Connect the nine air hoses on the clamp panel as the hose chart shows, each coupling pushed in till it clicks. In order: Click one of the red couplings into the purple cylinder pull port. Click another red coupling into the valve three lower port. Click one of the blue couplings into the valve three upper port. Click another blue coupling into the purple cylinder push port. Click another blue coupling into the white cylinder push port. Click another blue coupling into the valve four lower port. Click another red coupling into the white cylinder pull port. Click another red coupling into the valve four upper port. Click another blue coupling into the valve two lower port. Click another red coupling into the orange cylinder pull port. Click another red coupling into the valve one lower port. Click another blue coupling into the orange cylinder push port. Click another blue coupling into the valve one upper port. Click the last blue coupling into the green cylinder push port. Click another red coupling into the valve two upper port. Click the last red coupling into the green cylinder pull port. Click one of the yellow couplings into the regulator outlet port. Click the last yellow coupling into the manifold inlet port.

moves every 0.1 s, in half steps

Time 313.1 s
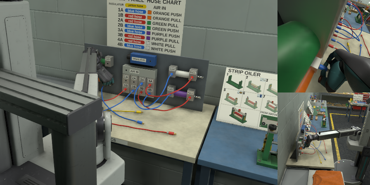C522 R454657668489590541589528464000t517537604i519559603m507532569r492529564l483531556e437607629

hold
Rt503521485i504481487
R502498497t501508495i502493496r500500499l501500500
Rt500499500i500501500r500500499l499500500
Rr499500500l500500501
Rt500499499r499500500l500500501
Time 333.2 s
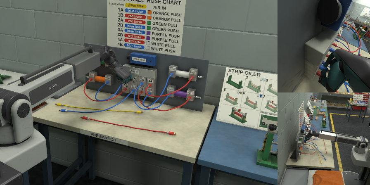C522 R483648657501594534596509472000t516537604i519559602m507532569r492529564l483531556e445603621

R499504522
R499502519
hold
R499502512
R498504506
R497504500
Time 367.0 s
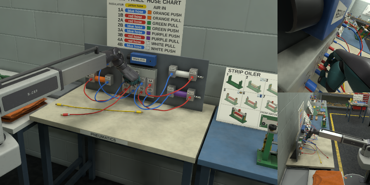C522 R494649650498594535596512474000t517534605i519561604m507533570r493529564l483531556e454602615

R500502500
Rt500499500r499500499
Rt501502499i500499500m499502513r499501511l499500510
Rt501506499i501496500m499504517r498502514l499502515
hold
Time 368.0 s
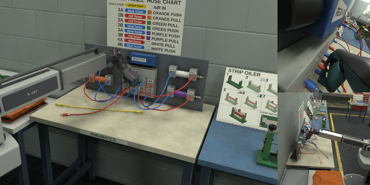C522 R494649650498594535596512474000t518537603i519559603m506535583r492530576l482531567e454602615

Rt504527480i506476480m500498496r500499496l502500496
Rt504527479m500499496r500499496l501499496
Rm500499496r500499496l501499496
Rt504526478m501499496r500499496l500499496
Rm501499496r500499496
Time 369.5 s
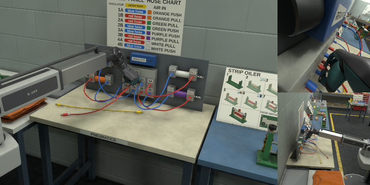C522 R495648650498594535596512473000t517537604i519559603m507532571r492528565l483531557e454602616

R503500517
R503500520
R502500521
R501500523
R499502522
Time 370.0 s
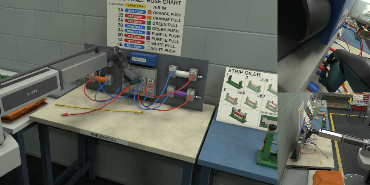C522 R495648652498594535595512473000t516538604i519559603m507532571r492528565l483531557e455601618

hold
hold
R497502510
R498502503
R497502498
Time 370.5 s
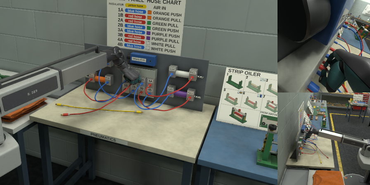C522 R495648652498594535596512473000t517538605i519559603m507532571r492528565l483531557e455601617

R496502495
R496502495
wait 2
R497500500t502521484i504481486m500501499
Rt500508495i501493496m500500499
Rt500499500i500501500m500500501r499500500
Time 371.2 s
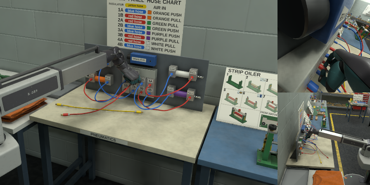C522 R495648651498594535596512474000t518537605i519559603m507532570r492528565l483531557e454601617

Rm500500501r500500501
R500502500t501499500r501500500
R500498497i499500500r500500499
R494484488500494500500t500497501i499502500r500500499
R486468475500486500500t500494499i499505501m500500504r499500503l500500503
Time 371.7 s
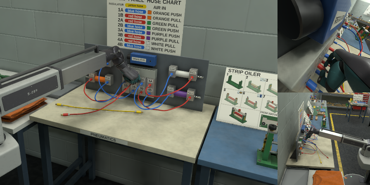C522 R494646650497594535596512476000t518534606i518563604m507532571r492528566l483531557e454600615

R467458464501472498500t499495499m500500507l500499506
R447458460501460498500i500502501m499502510r499502507l499501509
R433464460500452500500m499502506r500502506l500501505
R427470461500448500500m500501504l500501503
R423476463502446501500m500501503r500501503l500501502
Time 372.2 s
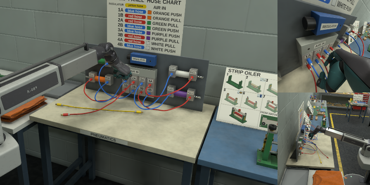C522 R478636639485594531598511515005t517530604i518566605m507534581r492530574l482531565e445593598

R421480463502444501500m500501503r500501504l500501506
R421486463502444501500m500501503
R421492463502444501500m500501503l500501502
R420496460502444501500m500501503l500500501
R420502458500444503500m500501502l500500501
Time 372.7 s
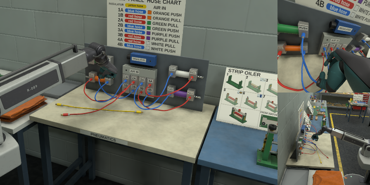C522 R456634629473594522579509560006t517530604i518566605m506535586r492531578l482532570e436591580

R421512456500446503500m500501502
R422522452502444504500m500501501
R424534448502446504500
R427544448502446504500
R428552449502446504500
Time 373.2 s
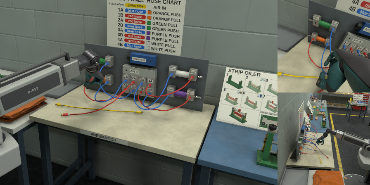C522 R435641615465593508542508590006t517530604i518566605m507536587r492531579l482532570e429597566

R433556452503446507500
R436558455503446507500
R437560458501444506500
R436560462502444504500
R437560465502446504500
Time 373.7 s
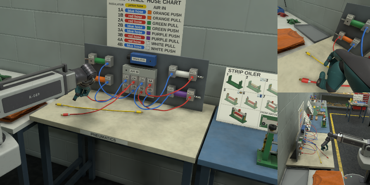C522 R418656604462592493495506600006t517530604i518566605m507536587r492531579l482532570e427610560

R440566467501448506500
R449570471501454506500
R465566480499466504500
R481556489499480502500
R492534497499492502500
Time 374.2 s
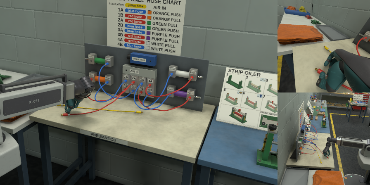C522 R408671598464592482466505594006t517530604i518566605m507536587r492531579l482532570e424624562

hold
hold
hold
R503514500
R504528501
R503532502498500499500
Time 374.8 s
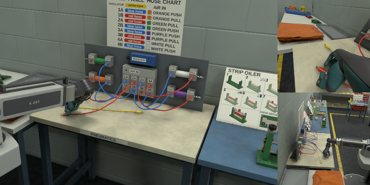C522 R408675598463591482465505594006t517530604i518566605m507536587r492531579l482532570e424627562

R502526501
R500518500
R503512500
Ri499501502
hold
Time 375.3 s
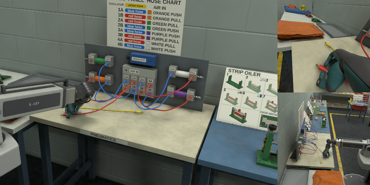C522 R408678598464591482465505594006t518530604i519564603m507536587r492531579l482532570e424630562

Ri499502503
Rt500501500i498502504
Rt500502500i499501503
Rt500505500i500497502
Rt500505500i500497501
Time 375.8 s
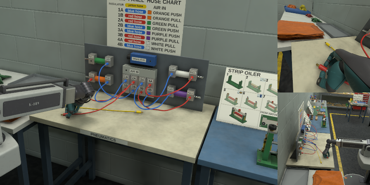C522 R408678598464591482465505594003t518532604i519562603m507536587r492531579l482532570e424630563

Ri500497501
Rt499504498i500497499m500500499r500500499
Rt501514492i503487493m500499497r500499497l501500497
Rt503524485i505479485m500498496r500499496l501499496
Rt503526483i505478483m500498496r500499496
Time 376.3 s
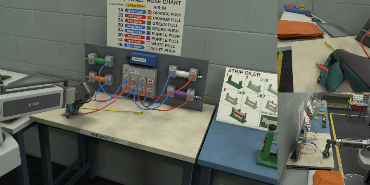C522 R408679598464591481465505594000t519535602i519558602m507535583r492530576l483532567e424630562

Rt503527482i506477482m500498496r500499496l501499496
Rm500498496r500499496l501500496
Rm500499496r500499496l501500496
Rt503526481i506477481m500499496r500499496l501500496
Rm500499496r500499496l501500496
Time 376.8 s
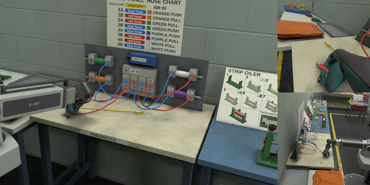C522 R408679598464591481465506594000t519536603i519558602m507533577r492529570l484531561e424630562

R500504503500502500500m500499496r500499496l500500496
R501484506500506500500m500499496r500499496
R502458514500512500500
R506436529500526500500t503525481i506477481m500500497r500500497l500500499
R507428545500540500500t502521484i505480485m500500497r500500497l500500498
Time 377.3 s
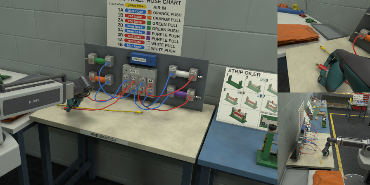C522 R409669602462592486478506597000t519536604i519559603m507532572r492528565l483531557e423623562

R509430556500550500500t502518487i504483488m500500497
R510436561500554500500t502520485i505481486m500501498r500501498
R512442565499556502500t502523483i505479483l501500501
R512444565500556500500t503525480i506477480
R512444565500556500500t503526479i506476479
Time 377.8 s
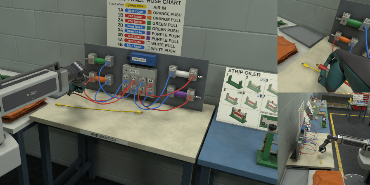C522 R411653619460591504526507596000t518536604i519559603m507532569r492528564l484531556e416610567

R511444567500558500500
R511444567500556500500l500500501
R510442569500556500500
R510442569500558500500
R511444567500558500500
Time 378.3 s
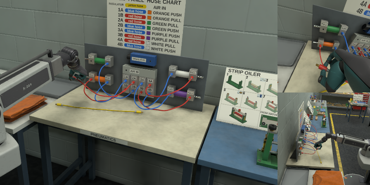C522 R414638636465591522569509572000t518537604i519559603m507532570r492528564l483531556e406597578

R511446564500556500500
R512450563500556500500
R513458558498558499500
R512464555498558499500
R514472552498558499500
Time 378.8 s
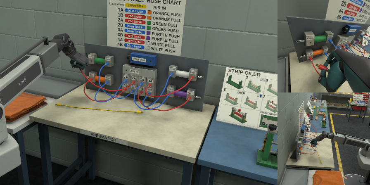C522 R416627651478591535594510533000t517537604i519559603m507532570r492528564l483531556e396586597

R515480548498558499500
R516490546497558498500
R518496547497556498500
R523504553496554499500
R525510557496548499500
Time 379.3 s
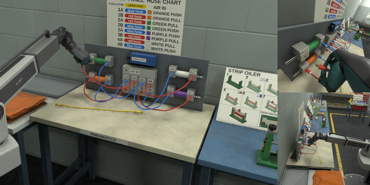C522 R422625665499592539597509479000t517537604i519559603m507532570r492528564l483531556e390583621

R527512556497534500500
R522510548498518499500
R515506528498508499500
R506502509500502500500t505523482i505479483r499500498
Rt505519486i504482487m500499499r500500497l500500499
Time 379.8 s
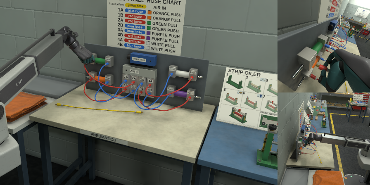C522 R426626673504593537594509467000t517537604i519559603m507532570r492528564l483531556e392584636

Rt504515490i503486491m500499498
Rt503512492i502488493m500500499r500500498
Rl501500501
hold
Ri497487491m500500501r499501500l501500502
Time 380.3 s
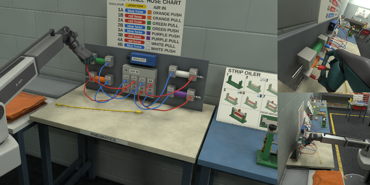C522 R426626673504593537594509467000t517536604i525559604m507532569r492528563l483531555e392584636

hold
hold
hold
hold
R504502501497502500500
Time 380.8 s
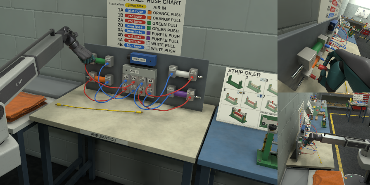C522 R426626673504593537594509467000t518536604i521559604m507532569r492529564l483531556e392584636

R508504503494506501500t504513492m500501500
R510504507493506503500
R510504507495506504500
hold
hold
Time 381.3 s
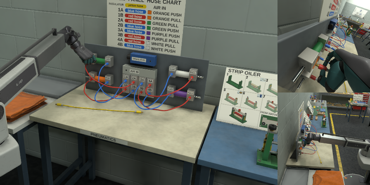C522 R427628674504594534592509463000t519536604i521559604m507533570r492529564l483531556e393584640

hold
hold
hold
hold
hold
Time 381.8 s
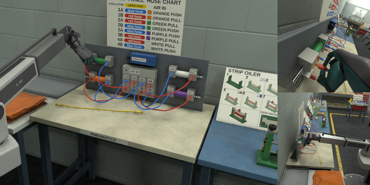C522 R427627674504594534592509463000t519536604i521559604m507533570r492529564l483531556e393584640

hold
hold
hold
hold
hold
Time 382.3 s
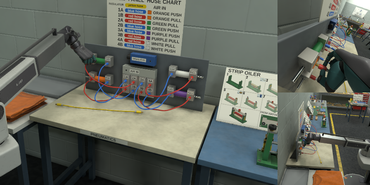C522 R427627674504594534592509463000t519536604i521559604m507533570r492529564l483531556e393584640

hold
hold
Rt503513493
hold
hold
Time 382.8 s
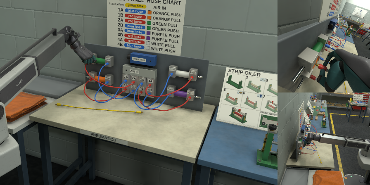C522 R427627674504594534592509463000t520536604i521559604m507533570r492529564l483531556e393584640

hold
hold
hold
hold
hold
hold
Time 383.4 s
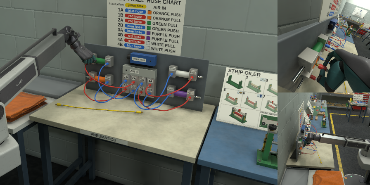C522 R427627674504594534592509463000t520536604i521559604m507533570r492529564l483531556e393584640

hold
hold
hold
hold
hold
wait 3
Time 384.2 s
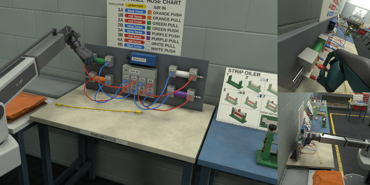C522 R427627674504594534592509463000t521536604i521559604m507533570r492529564l483531556e393584640

hold
hold
hold
hold
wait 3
Rt503512494i501486490
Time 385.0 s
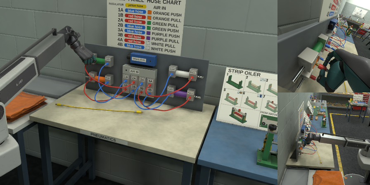C522 R427627674504594534592509463000t521536604i521559604m507533570r492529564l483531556e393584640

hold
hold
Ri503488492
hold
hold
hold
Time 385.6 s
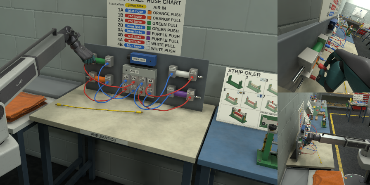C522 R427627674504594534592509463000t522535604i519559603m507533570r492529564l483531556e393584640

R494496501500494500500t500512494
R488494504500490500500
R490496503
R496498502
hold
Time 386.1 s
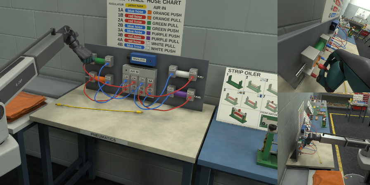C522 R425627675503594534594509467000t521535604i519559603m507533570r492529564l483531556e392583639

hold
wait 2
R504500501
hold
R506500502
Rt500512494
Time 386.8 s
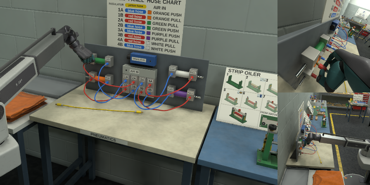C522 R425627675503594534594509467000t521535604i519559603m507533570r492529564l483531556e392583640

R505500503
R507500505
R508500506
R511500505
R510500507
